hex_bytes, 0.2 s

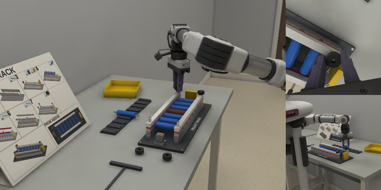R 140 446 1337, 0 100 0, -35 0 94, 27. Base. Camera 1354, 0 34 94, 100 1 0

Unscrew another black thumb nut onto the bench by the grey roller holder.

8027FF7F680F80B24DFFF800800800
